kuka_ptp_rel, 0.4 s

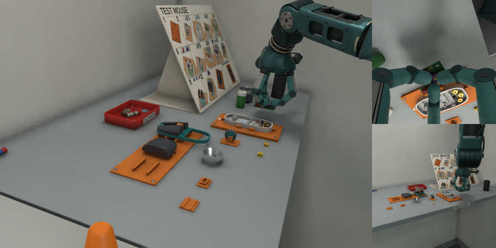R joints 76 7 91 -17 -62 -152, 156 -399 43, 1 1 -100, 17 98 1, 10, tips 0 -13 136, 12 7 137, -12 7 137. Torso joints 814. Base. Camera 633 317 307, -31 -87 -38, -95 30 8

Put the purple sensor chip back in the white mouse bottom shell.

PTP_REL {A1 -5.04, A2 -0.51, A3 2.54, A4 -2.79, A5 -3.51, A6 4.54}
GRIP(0.0)
